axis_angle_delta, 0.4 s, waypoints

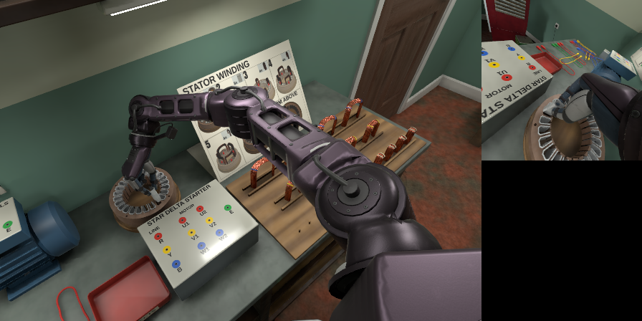R 452 -421 112, -19 18 -97, 62 79 2, 2, tips 13 28 104, 14 47 106, 6 37 57, -8 35 51, -18 34 46. Base. Camera 210 4 674, 1 -67 -74, -100 3 -4

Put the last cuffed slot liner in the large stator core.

position: 0.0 0.0 -0.2; rotation: 0.07 -0.48 -0.87 2.3; gripper: 0.0; thumb: 0.1 0.6 -0.1; index: 0.1 -0.5 -0.1; middle: 0.0 0.0 0.0; ring: 0.0 0.0 0.0; little: 0.0 0.0 0.0
base: 0.0 0.0 0.0
